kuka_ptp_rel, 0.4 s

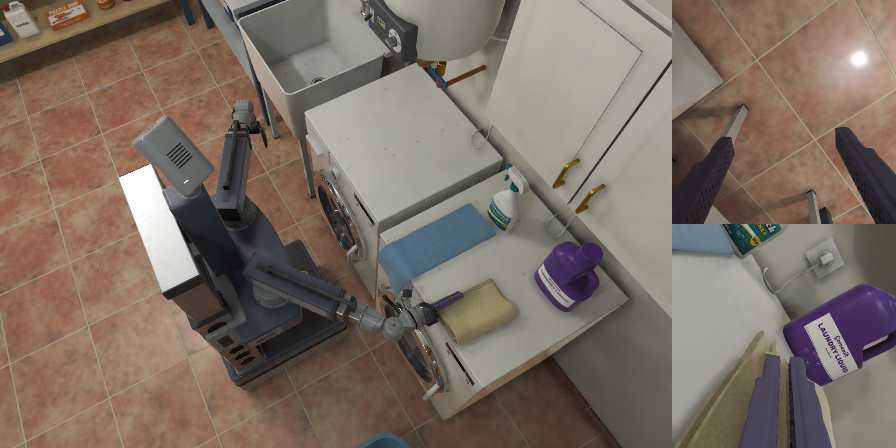R joints 54 18 18 86 -53 38, 545 -524 898, 100 -1 -6, 4 -58 81, 6. L joints 60 12 12 0 -90 0, 262 538 674, 0 0 -100, -86 50 0, 80. Torso joints 422. Camera 17 -845 2367, 19 44 -88, 88 -47 -5

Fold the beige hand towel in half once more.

R: PTP_REL {A1 -0.45, A2 -2.1, A3 -2.1, A4 -2.44, A5 0.08, A6 -5.79}
R: GRIP(5.4)
